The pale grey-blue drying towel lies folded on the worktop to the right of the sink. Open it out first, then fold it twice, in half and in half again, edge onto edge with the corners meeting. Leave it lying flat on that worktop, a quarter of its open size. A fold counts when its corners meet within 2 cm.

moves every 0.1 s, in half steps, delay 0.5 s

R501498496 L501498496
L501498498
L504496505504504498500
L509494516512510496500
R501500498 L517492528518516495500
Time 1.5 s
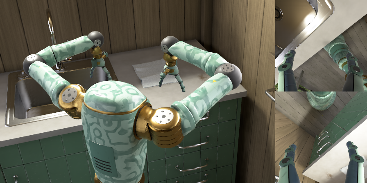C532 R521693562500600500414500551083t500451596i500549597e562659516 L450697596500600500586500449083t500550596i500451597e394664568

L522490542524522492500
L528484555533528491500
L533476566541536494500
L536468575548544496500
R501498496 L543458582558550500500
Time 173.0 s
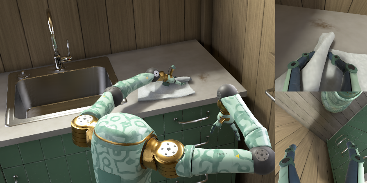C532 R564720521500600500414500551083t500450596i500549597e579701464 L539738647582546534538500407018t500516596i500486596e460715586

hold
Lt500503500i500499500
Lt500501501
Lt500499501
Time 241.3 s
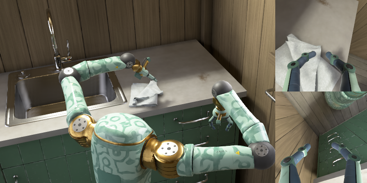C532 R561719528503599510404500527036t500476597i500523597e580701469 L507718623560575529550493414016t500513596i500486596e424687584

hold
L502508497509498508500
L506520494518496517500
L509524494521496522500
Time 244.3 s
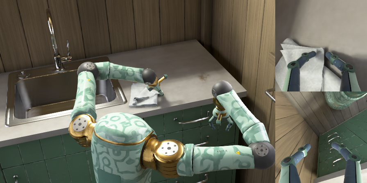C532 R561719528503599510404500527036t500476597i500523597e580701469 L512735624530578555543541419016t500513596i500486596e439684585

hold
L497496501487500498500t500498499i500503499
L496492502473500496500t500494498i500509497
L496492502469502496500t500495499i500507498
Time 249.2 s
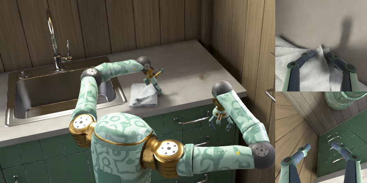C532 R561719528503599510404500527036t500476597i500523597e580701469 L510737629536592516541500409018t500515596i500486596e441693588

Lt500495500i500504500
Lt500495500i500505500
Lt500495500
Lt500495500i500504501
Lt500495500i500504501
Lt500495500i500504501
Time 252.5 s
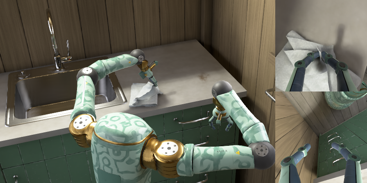C532 R561719528503599510404500527036t500476597i500523597e580701469 L505728632544589512553486417000t500505598i500494598e435692587

L478478507483476482500e482496495
L478478507483476482500
L478480507482474480500
L479484510482474480500
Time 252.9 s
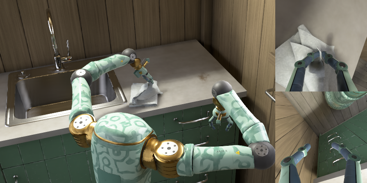C532 R561719528503599510404500527036t500476597i500523597e580701469 L501726634553584511563470428000t500505598i500494598e431693587

L480490508485476480500
L480498508485476480500
L478502507482474480500
L479504510482474480500
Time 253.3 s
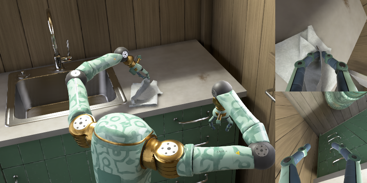C532 R561719528503599510404500527036t500476597i500523597e580701469 L497722636562577511569452446000t500505598i500494598e425693586

L480504508483476482500
L482508509483476482500
L484514509482476480500
L486516507483474482500
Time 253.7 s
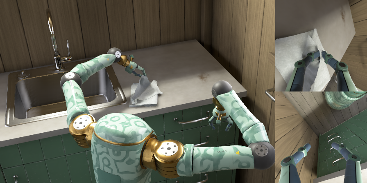C532 R561719528503599510404500527036t500476597i500523597e580701469 L493720638571569514569436466000t500505598i500494598e420695585

L486518507483474482500
L486518507483476482500
L487516508483478482500
L492508504491486489500
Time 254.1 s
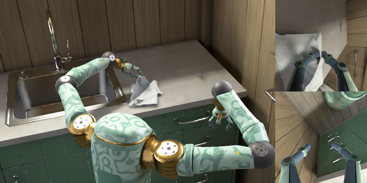C532 R561719528503599510404500527036t500476597i500523597e580701469 L489721641577561519563423489000t500505598i500494598e415698584

L496500499498494496500
hold
hold
hold
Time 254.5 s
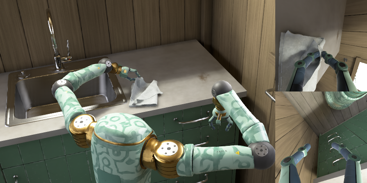C532 R561719528503599510404500527036t500476597i500523597e580701469 L486725643581553527552415510000t500505598i500494598e411701582

hold
L502498497
hold
hold
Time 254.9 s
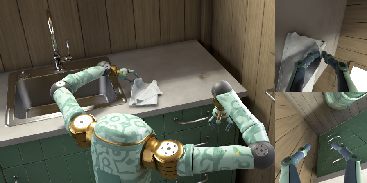C532 R561719528503599510404500527036t500476597i500523597e580701469 L485726644581550530547413517000t500505598i500494598e410702582

hold
L492504502
L484512506
L480518508
L480518508
L478516507
L481514507
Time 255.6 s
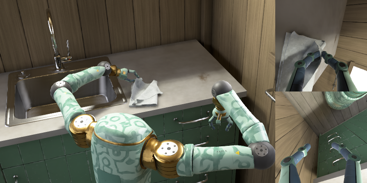C532 R561719528503599510404500527036t500476597i500523597e580701469 L485726644581550530547413517000t500505598i500494598e410702582

L488508504
hold
hold
hold
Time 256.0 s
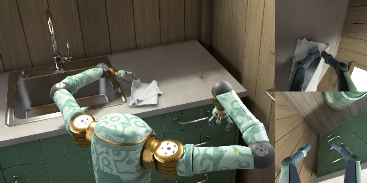C532 R561719528503599510404500527036t500476597i500523597e580701469 L482730646581550530547413517000t500505598i500494598e409704582

hold
hold
Lt500492497i500510496
Lt500499498i500503498
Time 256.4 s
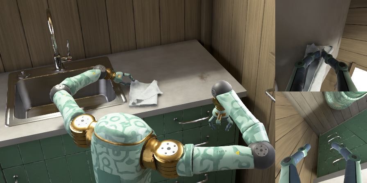C532 R561719528503599510404500527036t500476597i500523597e580701469 L479732647581550530547413517000t500505598i500494598e409706582

Lt500506499i500496499
Lt500508499i500493499
Lt500508499i500492500
Li500495500
Lt500502500
hold
L492496497
L479492498t500499500
L472478498
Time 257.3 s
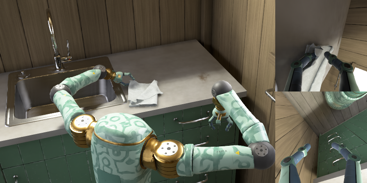C532 R561719528503599510404500527036t500476597i500523597e580701469 L479732647581550530547413517011t500512597i500489597e409706582

L477460499
L489452498502504501500
L502456494507510507500
L511468491513516513500
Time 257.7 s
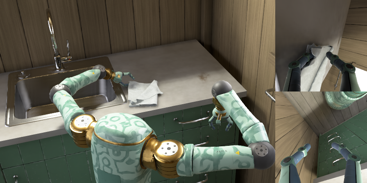C532 R561719528503599510404500527036t500476597i500523597e580701469 L478732647581550530547413517015t500514597i500487597e408706582

L515480488515522517500
L518486488517526518500e527482511
L521488487518526520500
L522488486518526520500
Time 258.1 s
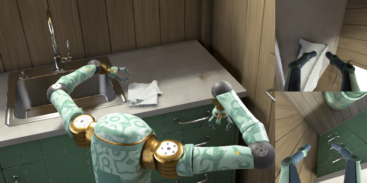C532 R561719528503599510404500527036t500476597i500523597e580701469 L475724647582550529548414515015t500513597i500487597e407704580

L519490486518526520500
L519490486518526520500
L521488487518526520500
L521488487518526520500
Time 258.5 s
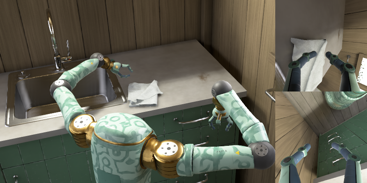C532 R561719528503599510404500527036t500476597i500523597e580701469 L478720645579558521560420496015t500513597i500487597e410700582

L520488485518526520500
L523492484518524520500
L528500483517524521500
L532506481517526521500
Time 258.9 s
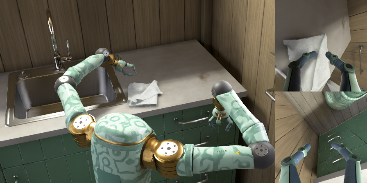C532 R561719528503599510404500527036t500476597i500523597e580701469 L482718643573566515568431474015t500513597i500487597e415697584

L536508479518526520500
L537510477518526520500
L536510479518526520500
L536510479518526520500
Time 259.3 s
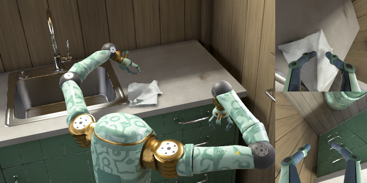C532 R561719528503599510404500527036t500476597i500523597e580701469 L487717640565575512570447452015t500513597i500487597e420694585

L537508477518526520500
L537508477518526520500
L536510479518526520500e540488501
L536510479518526520500e543488500
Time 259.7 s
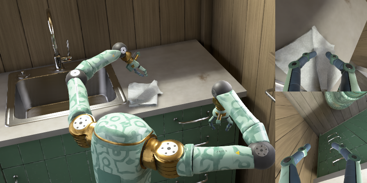C532 R561719528503599510404500527036t500476597i500523597e580701469 L495719636555583510565465433015t500513597i500487597e426692586

L536510479518526520500e544488499
L527508482514520515500
L512502489507510507500
hold
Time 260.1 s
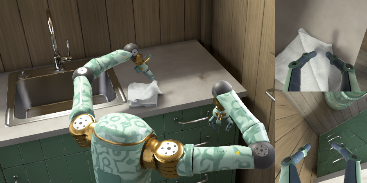C532 R561719528503599510404500527036t500476597i500523597e580701469 L503722632545589512554484417015t500513597i500487597e433690587

hold
hold
hold
hold
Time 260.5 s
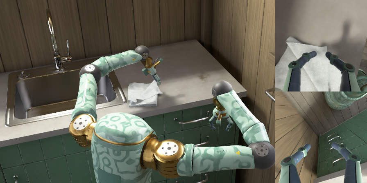C532 R561719528503599510404500527036t500476597i500523597e580701469 L510724628536592516541500409015t500513597i500487597e441688586

L496500499
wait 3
L498516499
L498534499
L498540499
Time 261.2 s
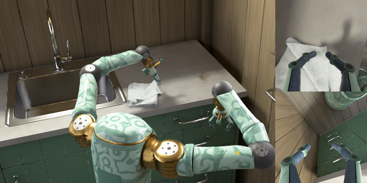C532 R561719528503599510404500527036t500476597i500523597e580701469 L510724628536592516541500409015t500513597i500487597e441687586

L498540499
L498532499
L498526499
L498520499
L497516498
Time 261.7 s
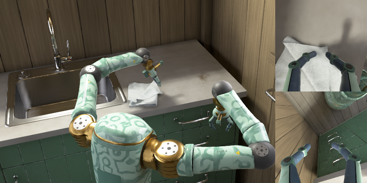C532 R561719528503599510404500527036t500476597i500523597e580701469 L510729628536592516541500409015t500513597i500487597e441690587

L497508498
hold
Lt500501500
hold
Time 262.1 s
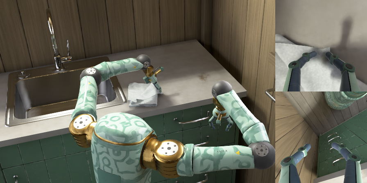C532 R561719528503599510404500527036t500476597i500523597e580701469 L510736629536592516541500409015t500513597i500487597e441693588

Lt500496500i500504500
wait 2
Lt500496500i500504500
Lt500501500i500504500
hold
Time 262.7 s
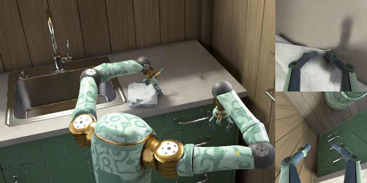C532 R561719528503599510404500527036t500476597i500523597e580701469 L510737629536592516541500409014t500513596i500488596e441693588

Li500504501
L499502497t500502501i500504501
hold
Li500504500
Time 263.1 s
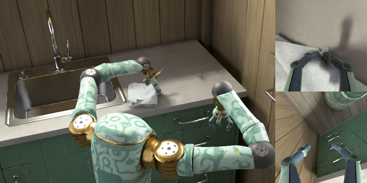C532 R561719528503599510404500527036t500476597i500523597e580701469 L510737629536592516541500409006t500508596i500491596e441693588

Li500505500
hold
Li500505500
Lt500496499i500506497
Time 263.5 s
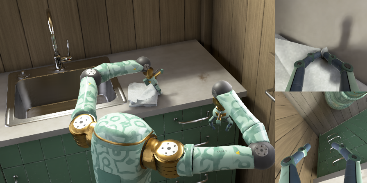C532 R561719528503599510404500527036t500476597i500523597e580701469 L510737629536592516541500409002t500509596i500496597e441693588

Lt500491496i500511493
Lt500487494i500516489
L498502499
L494488501
L492474502
L491464503t500490496i500514492
L491464503t500493498i500509495
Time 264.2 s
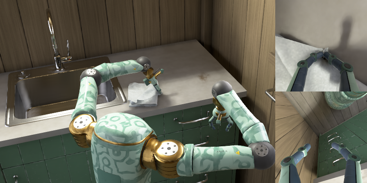C532 R561719528503599510404500527036t500476597i500523597e580701469 L510737629536592516541500409000t500509596i500499597e441693588

L494476501t500494498i500508496
hold
hold
hold
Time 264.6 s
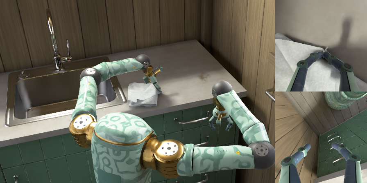C532 R561719528503599510404500527036t500476597i500523597e580701469 L509734629536592516541500409000t500509596i500499596e440692588

L489496502493488493500
L479490505487478484500
L476488508483476479500
L477488509482476480500
L478490507482474480500
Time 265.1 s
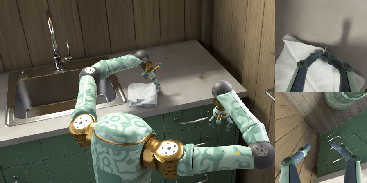C532 R561719528503599510404500527036t500476597i500523597e580701469 L508730630536592516541500409000t500509596i500498597e440691587

L478488507483474482500
L478484507483476482500
L477482509482476480500
L477480509482474480500
